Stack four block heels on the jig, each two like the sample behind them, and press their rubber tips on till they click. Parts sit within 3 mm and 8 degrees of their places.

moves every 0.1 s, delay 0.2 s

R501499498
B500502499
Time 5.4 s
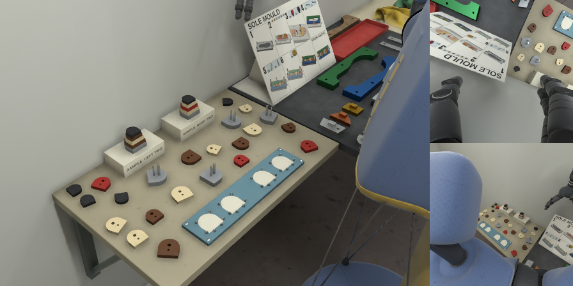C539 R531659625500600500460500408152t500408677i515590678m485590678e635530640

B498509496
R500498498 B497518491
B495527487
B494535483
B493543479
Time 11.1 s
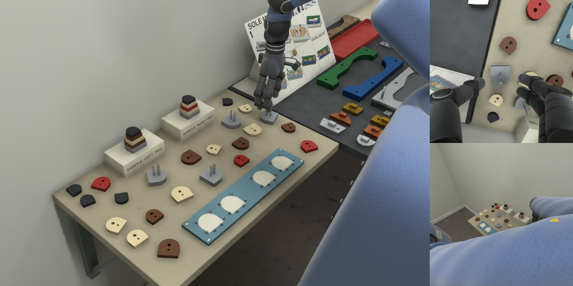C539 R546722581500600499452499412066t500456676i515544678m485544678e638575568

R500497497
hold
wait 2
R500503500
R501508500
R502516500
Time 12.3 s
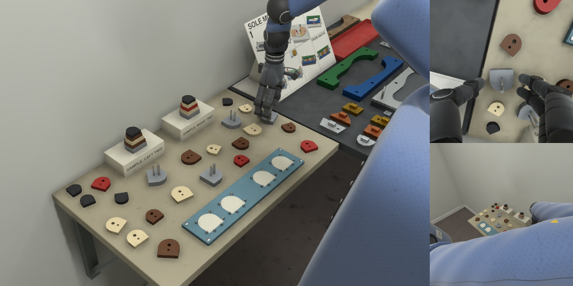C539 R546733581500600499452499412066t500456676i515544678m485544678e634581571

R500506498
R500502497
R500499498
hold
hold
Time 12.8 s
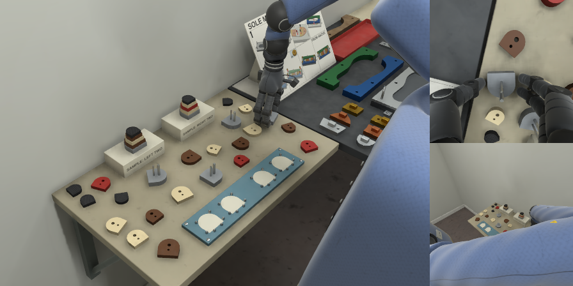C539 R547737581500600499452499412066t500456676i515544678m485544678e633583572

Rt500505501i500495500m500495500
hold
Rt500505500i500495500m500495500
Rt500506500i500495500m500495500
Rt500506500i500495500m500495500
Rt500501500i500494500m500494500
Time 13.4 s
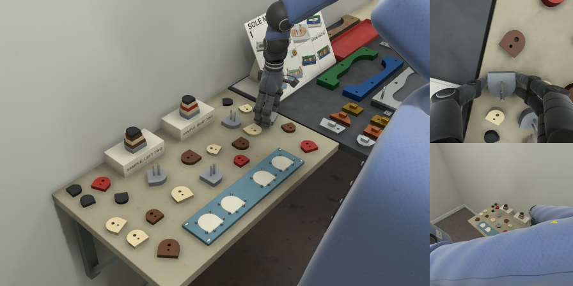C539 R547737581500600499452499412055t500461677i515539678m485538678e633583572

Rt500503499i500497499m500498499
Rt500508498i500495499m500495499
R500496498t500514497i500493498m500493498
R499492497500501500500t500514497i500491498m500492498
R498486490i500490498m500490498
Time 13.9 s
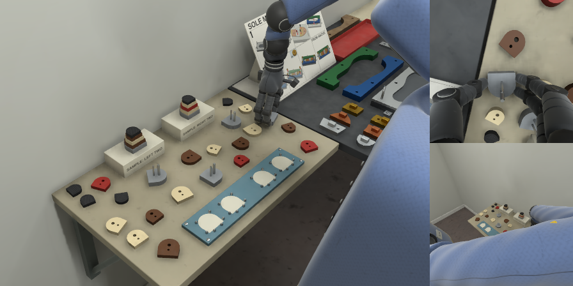C539 R547737581500600499452499412051t500463677i515537678m485537678e633583572

R496481477500503500500
R493481461500505500500
R492485446500506500500e495494498
R493490436500507500500e489496498
R493494433500508500500e484497499
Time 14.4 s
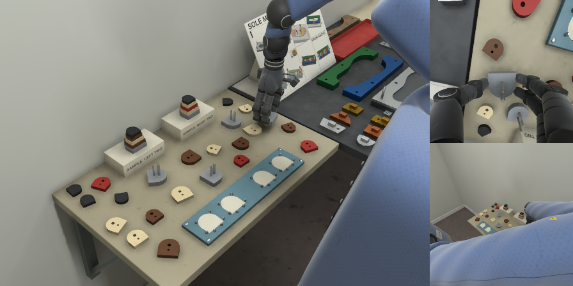C539 R544730566499600499446499416050t500464677i515537678m485536678e633578570

R492497432500508500500
R491499431499508500500
R490501431499508500500
R490501431499507500500
R491502434499507500500e457505498
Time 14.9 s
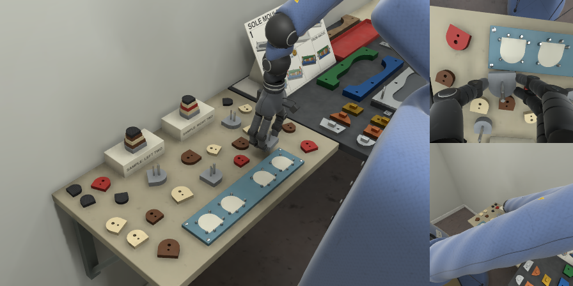C539 R540729530499600500434500425050t500464677i515537678m485536678e616574567

R492502443499506500500e468524508
R493502460499504500500e483535515
R496503479499502500500e494529513
R498503491e501517509
R498501496499501500500
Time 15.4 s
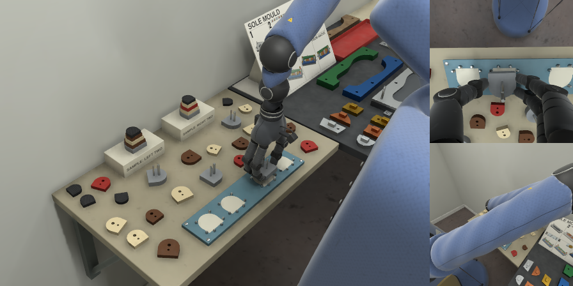C539 R537730505500600500427500431050t500464677i515537678m485536678e599583569

R498500498
hold
R500500500
R500499500
hold
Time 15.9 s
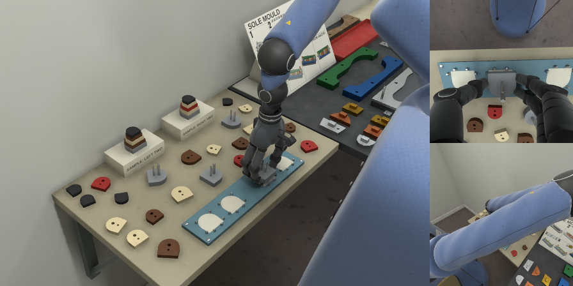C539 R536731505500600499427499432050t500464677i515537678m485536678e599585570

hold
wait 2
R500501499
R500503499
R500503499
R500502499
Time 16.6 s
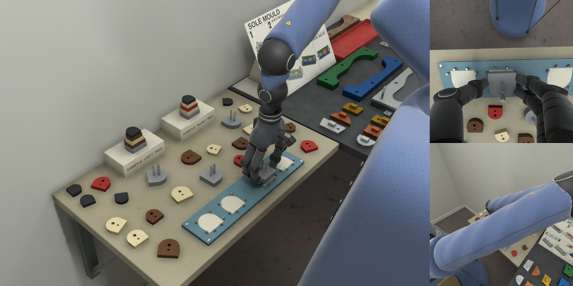C539 R536732505500600499427499432050t500464677i515537678m485536678e598585570

R500502499
R500502499
R500502498
R500502498e503508504
R500502498
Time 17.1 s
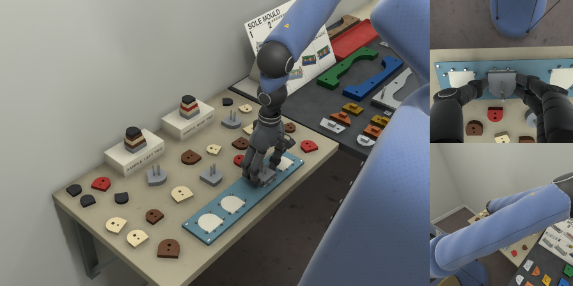C539 R536734505500600499427499432050t500463677i515537678m485536678e598587570

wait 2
Rt500507498i500495499m500495499
Rt500501500i500500501m500500501
R500498498t500499500i500502500m500502500
R501495499t500498500i500503500m500503500
R502483500t500497500i500504500m500504500
R505469503500499501500t500493500i500505500m500505500
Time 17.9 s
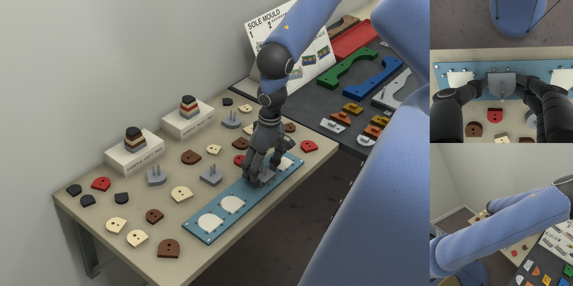C539 R536734505500600499427499432054t500462677i515538679m485538679e598588571

R513458511500498500500t500495500i500503500e546477497
R523452521500497500500e565478496
R534449530500496500500e584481494
R541448537500495499500e594488491
R543451540500495499500e593497488
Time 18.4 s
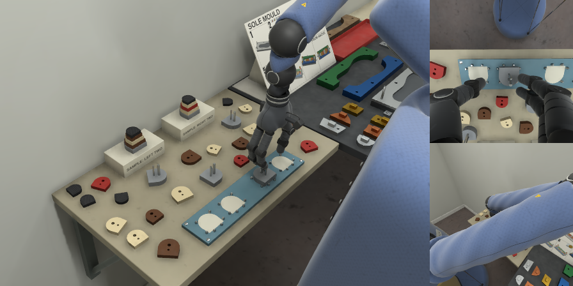C539 R543715512498600499429498429064t500456677i515543678m485543678e627575568

R541454541501495499500e586504486
R535461535501496498500e567507487
R529467526501497498500
R518476514501498498500
R508484505e512492491
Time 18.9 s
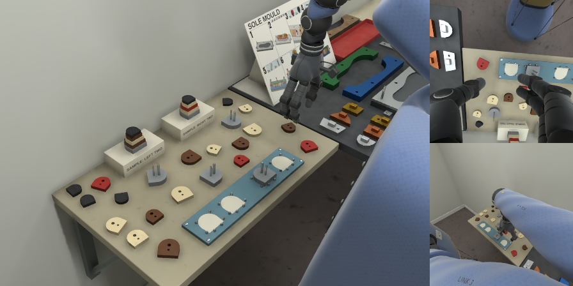C539 R564692533498600498436497423064t500456677i515543678m485543678e668577562

R502491501e502487492
R500495500e501489494
R501498499e501492495
Re502493495
hold
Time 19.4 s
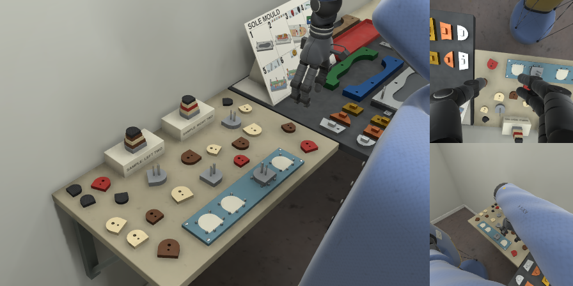C539 R568686535499600499437499422064t500456677i515543678m485543678e671571557

hold
hold
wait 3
R501499499
R501498500
R501498501500501501500
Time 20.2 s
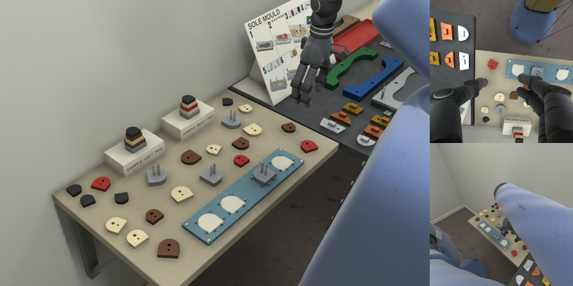C539 R568686536499600499437499423064t500456677i515543678m485543678e671570557

R501498501
R502498502500501501500e510504498
R502498502501502502500e511503497
R502497502
R502497503501502502500
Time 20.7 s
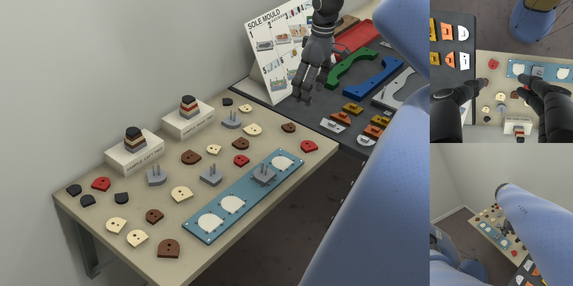C539 R569686537498600499436498424064t500456677i515543678m485543678e674570556

R502498504500502502500
R503498504500502502500
R503497504501502502500e514506497
R503497505501503502500e514505495
R503497505501503502500e516508497
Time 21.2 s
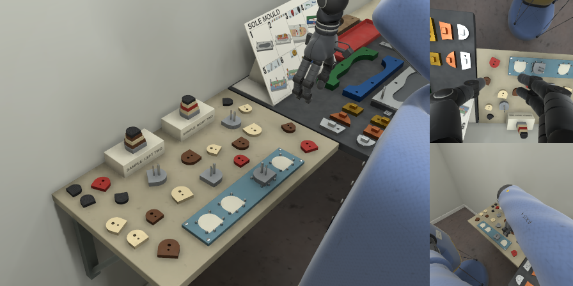C539 R570685540494600500433496426064t500456677i515543678m485543678e680573555

R503497505501503503500e518511497
R504497506500503503500e519512497
R504498506500503503500e519513497
R504498506501503503500e519514498
R504498506501503503500e519515498
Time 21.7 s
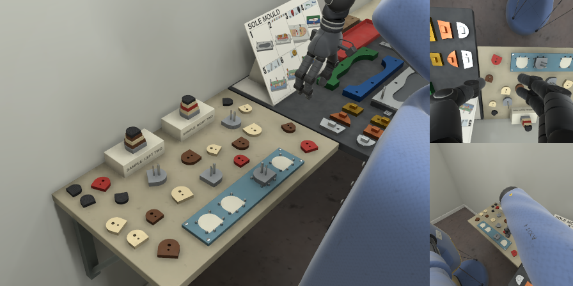C539 R572684544489599501429493430064t500456677i515543678m485543678e688577553

R503498506501504504500e520516497
R503499506500504504500e521517496
R504498506500504504500e520517496
R504498507500504504500e521519496
R503499507500503504500e520520497
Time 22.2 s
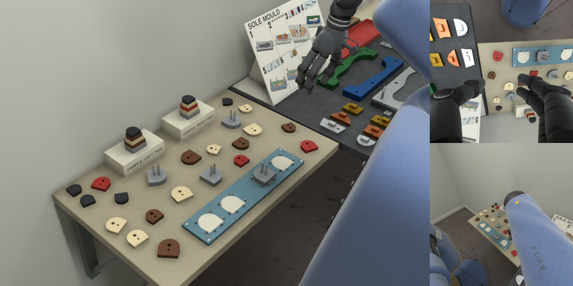C539 R574684548482598502425488434064t500456677i515543678m485543678e697583551

R503500506500503505500e520523496
R502500506500504505500e520523496
R502500506500504505500e519524496
R501500506500504505500e518526497
R500500505500504505500e519529498
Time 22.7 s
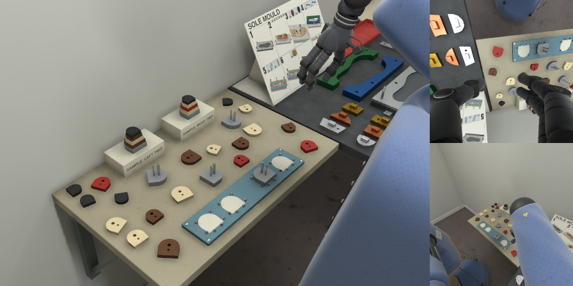C539 R575685552474596502423480440064t500456677i515543678m485543678e706592549

R500501505500504505500e517530498
R499502505500504506500e517531497
R498502505500503506500e516533498
R497502504499503506500e514534498
R496503504499503506500e513535498
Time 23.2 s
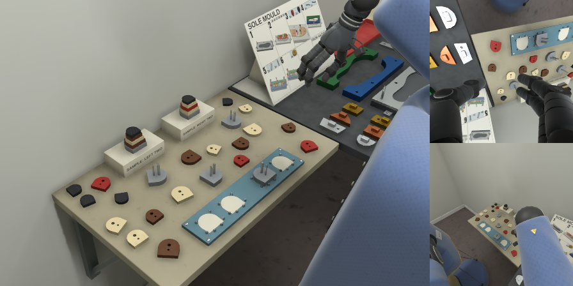C539 R575686556464593504421472446064t500456677i515543678m485543678e714605547

R494502504499503506500e512538500
R493502503499503506500e510540501
R492503502499503506500e508540501
R490503501499502507500e507544501
R488503501499502507500e504545502
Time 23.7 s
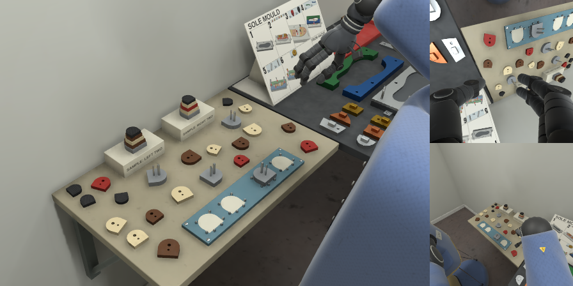C539 R572688559454589503422462451064t500456677i515543678m485543678e719619547

R486503501499502506500
R484503500499502506500
R483502498499501506500e496555507
R483503496499500506500e494555507
R484502493498499505500e492541507
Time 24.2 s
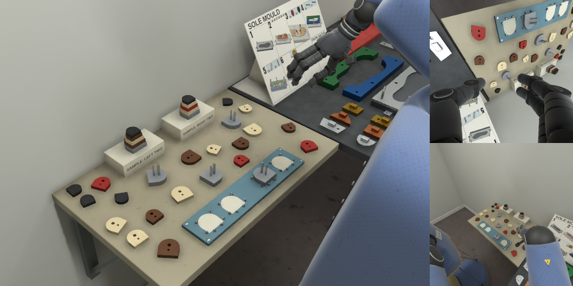C539 R566690559444583503425452455064t500456677i515543678m485543678e720635548

R488503490498498502500e492525506
R489502487498498501500e493519505
R489502487498497501500e494513504
R490503487498497501500e495507503
R490503486498497501500e495507503
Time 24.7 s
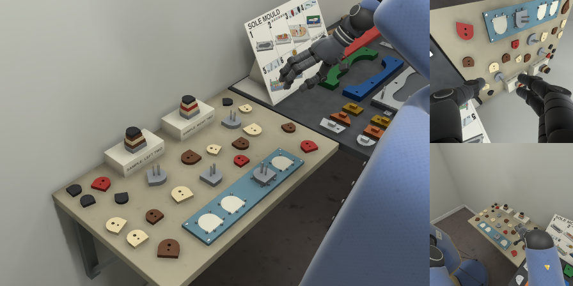C539 R560692555440580498429446455064t500456677i515543678m485543678e715650552

R490503486498496500500e495504504
R489503486498496500500e493503505
R489502485498496500500e495502504
R490502484499496501500e495501503
R490501484499496501500e495503503
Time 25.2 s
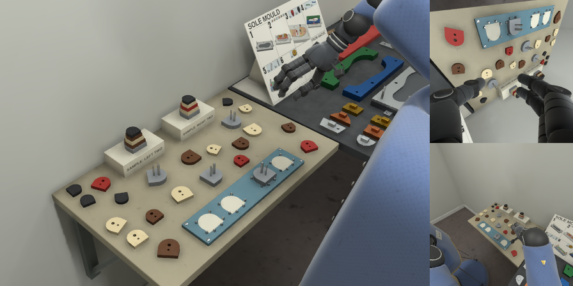C539 R555695548439579491433443452064t500456677i515543678m485543678e709656555

R489501484499496500500e493502505
R489501484499495500500e491501506
R489501484499495500500e493502505
R489500484499495500500e491500506
R489500483499495500500e491499506
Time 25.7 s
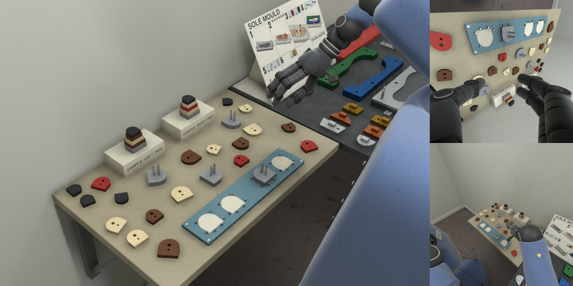C539 R549696540440579485437442448064t500456677i515543678m485543678e702660559

R489500482499494500500e491500506
R490499483499494500500e490500506
R490499483500495499500e489500507
R490500483500495499500e489499507
R491499483500494499500e489496507
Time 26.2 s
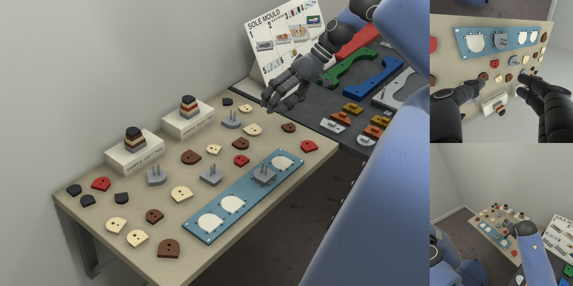C539 R544697532442578478443441443064t500456677i515543678m485543678e694661564

R492499483500494499500e488495507
R492498484501494499500e488494507
R492499484501494499500e487494507
R493499484501494498500e486494508
R494499485501495498500e487493507
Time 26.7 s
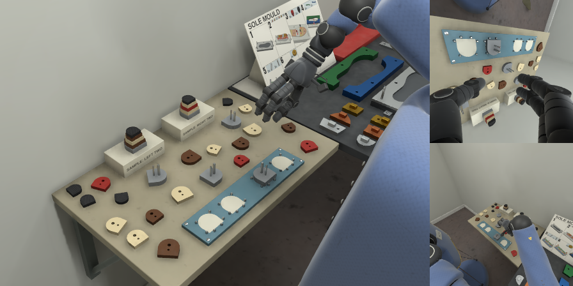C539 R539697523446580473448443436064t500456677i515543678m485543678e685659569

R494499485501495498500e487492507
R494499485501494498500e486490507
R495499486502494498500e489490506
R496498486502495498500e487488506
R497499487502495498500e489489505
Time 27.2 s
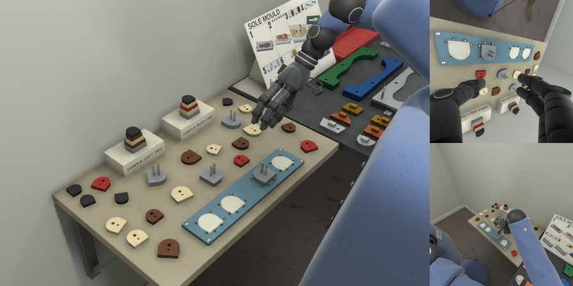C539 R536698516452582469453446430064t500456677i515543678m485543678e675655574

R497499488502495498500e488490505
R498499488503495498500e489486505
R498499489503495497500e488487505
R499498490503495497500e487486505
R500499491503495497500e488485505
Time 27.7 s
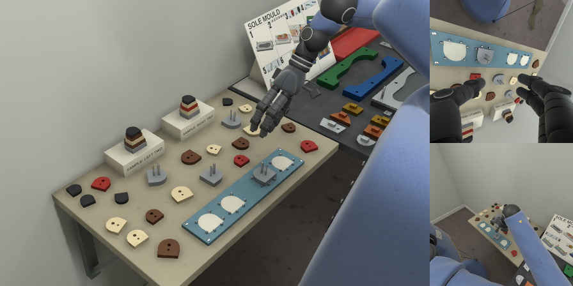C539 R535698510458585469458451424064t500456677i515543678m485543678e666648578

R501500491503495497500e490485504
R501499492503496497500e491484503
R501499493503496497500e491484503
R501499494503496497500e492484502
R502499495504496497500e491483501
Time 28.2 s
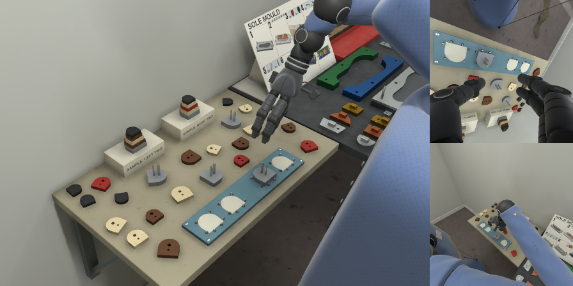C539 R536698506465589470462458418064t500456677i515543678m485543678e658640580

R503499495504496496500e490482502
R503498496504497496500e492481502
R503499497503497496500e492483500
R504499497503497497500e495483499
R504499498504497497500e494482499
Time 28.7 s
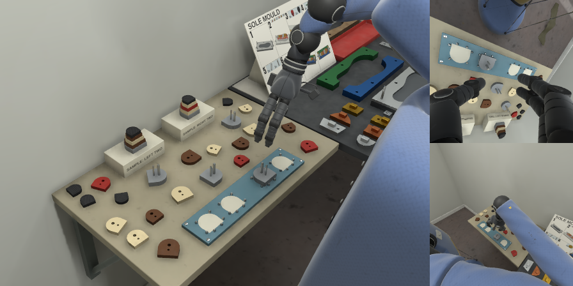C539 R537699505473593474465465413064t500456677i515543678m485543678e652630581

R505499499504498496500e493482499
R504499499503499496500e495484499
R504499501503501496500e496482498
R505499501503502496500e498483498
R505499502502503496500e499484497
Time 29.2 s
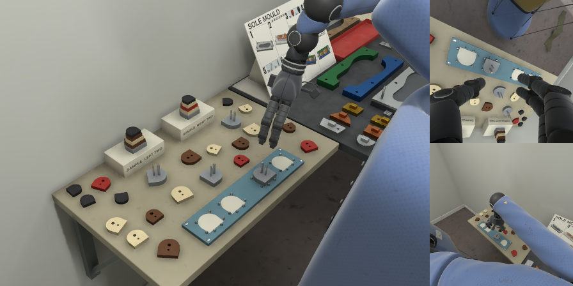C539 R539699505479595479467473410064t500456677i515543678m485543678e647619581

R504499502502504496500e498484497
R504499503502504496500e499484497
R504499503503504496500e499485498
R505498503503504496500e498485497
R505498503502503496500e500486497
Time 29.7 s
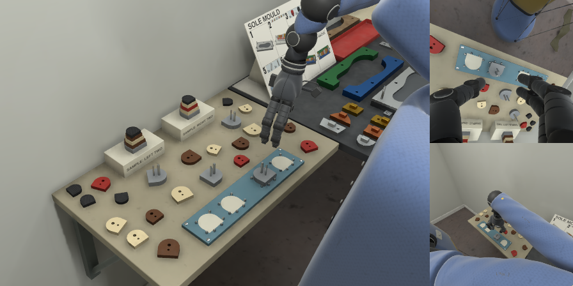C539 R542699507485597484459479411064t500456677i515543678m485543678e645610579

R505498503502503497500e501487496
R505498504502504497500e503489497
R505498504503504497500e501488497
R504498504503504497500e501487497
R505498503502503497500e501488496
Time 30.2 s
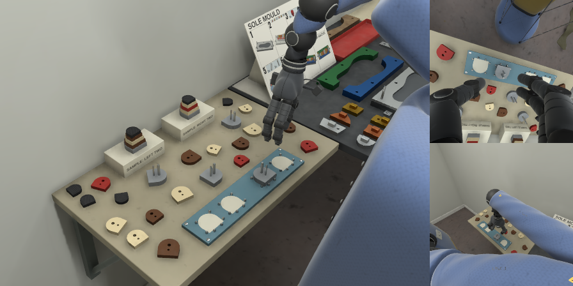C539 R545699510490599488452485414064t500456677i515543678m485543678e643602577

R505497503502503497500e503489497
R505498503502503498500e503490496
R504498503502503498500e502491496
R504497503502503498500e503492497
R504497503502503498500e502492497
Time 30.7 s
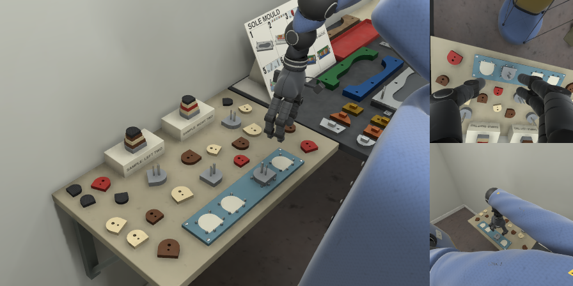C539 R548699513493599492446490416064t500456677i515543678m485543678e643595575

R504498503502503498500e502492497
R504498503502503498500e502493497
R503497502502502498500e503494498
R503497502502502499500
R503498502501502499500e504496497
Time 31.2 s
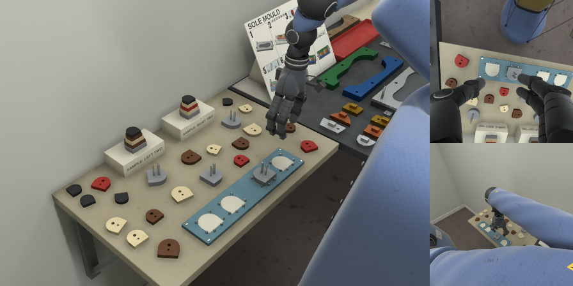C539 R550698515497600496441494419064t500456677i515543678m485543678e642589573

R503498502501502499500e503495497
R503498501501502499500e502496497
R502498500501502499500
R502498500501501499500
R501498500
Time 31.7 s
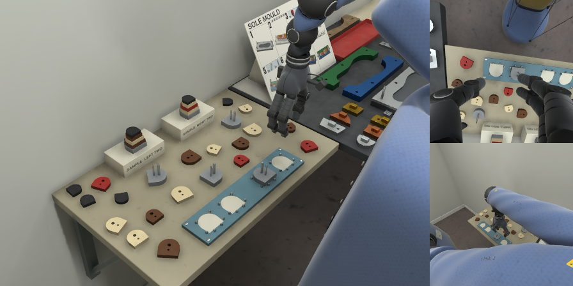C539 R551698517498600498438497421064t500456677i515543678m485543678e643586572

R501498500501501499500
R501498500e503498499
hold
hold
hold
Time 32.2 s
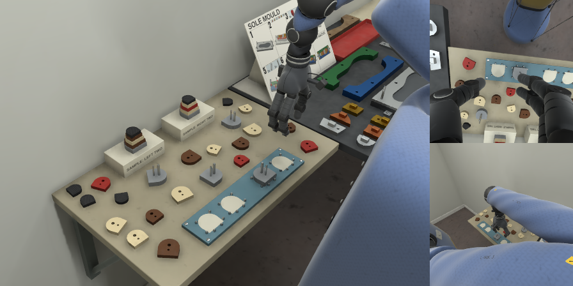C539 R552697518499600499437499422064t500456677i515543678m485543678e642585572

R497499498e500497499
R491500496e493490497
R477498492e476482494
R462498489e459483495
R446505487e442491498
